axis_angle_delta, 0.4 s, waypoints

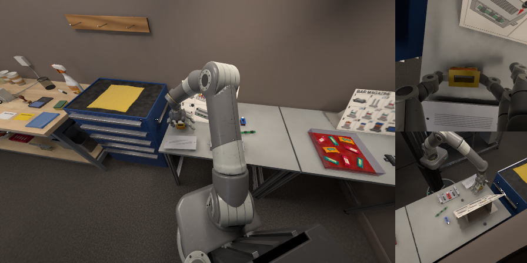R 678 35 52, 13 -5 -99, -33 -94 0, 68, tips 0 -48 176, 30 103 172, 0 44 178, -30 103 172. Base. Camera 13 132 788, 59 -21 -78, -34 -94 0

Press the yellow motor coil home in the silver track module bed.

position: -6.8 -7.4 3.0; rotation: 0.00 0.01 1.00 25.0; gripper: 5.3; thumb: 0.0 2.4 -0.5; index: 0.0 -0.6 0.3; middle: 0.0 -3.6 -1.0; ring: 0.0 -0.6 0.3
base: 0.0 0.0 0.0
